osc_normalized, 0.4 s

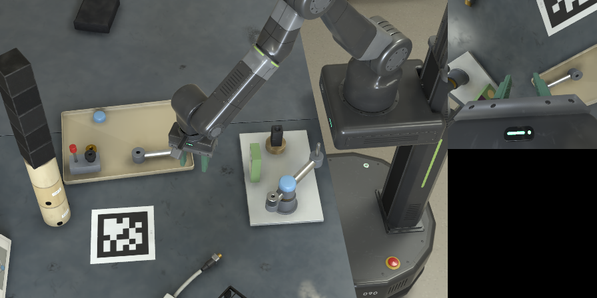R 559 210 887, -1 0 -100, 91 -41 -1, 46. Base. Camera 616 1306 2353, -7 -61 -79, -99 10 1

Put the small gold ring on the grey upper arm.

[0.495, -0.297, -0.101, 0.000, 0.000, 0.000, 0.16, 0.000, 0.000, 0.000]
